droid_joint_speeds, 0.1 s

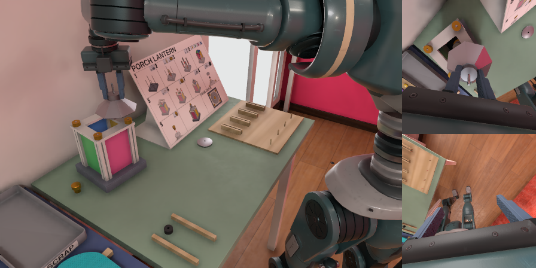R joints 92 52 -62 120 -73 115 -109, 357 -214 417, 0 0 -100, 0 -100 0, 110. L joints 48 103 -61 91 -81 78 -16, 300 611 253, 0 0 -100, -9 -100 0, 31. Torso joints 489. Base. Camera -458 493 614, 82 -12 -55, -15 -99 0

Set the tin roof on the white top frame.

[0.00, 0.00, 0.00, 0.00, 0.00, 0.00, 0.00, 0.00, -0.03, -0.15, 0.04, -0.36, -0.01, 0.05, -0.16, 0.82, 0.000, 0.000, 0.000, 0.00]
